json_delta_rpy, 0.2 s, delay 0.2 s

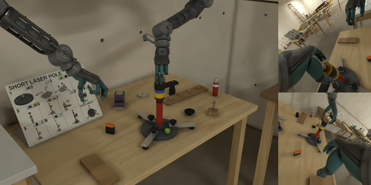R 104 -249 264, 0 -1 -100, 48 88 0, 66, tips 15 6 124, 24 87 125, 7 87 125, -10 41 66. L 168 67 284, -1 0 -100, -75 66 1, 65, tips 15 -7 125, 23 -86 126, 6 -86 126, -10 -40 66. Base. Camera 1100 -794 805, -71 56 -42, 63 77 -2

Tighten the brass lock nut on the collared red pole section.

{"left": {"grip": 0.57, "index": {"index_x": 0.0, "index_y": 0.9, "index_z": 0.0}, "middle": {"middle_x": 0.0, "middle_y": 1.0, "middle_z": 0.0}}}
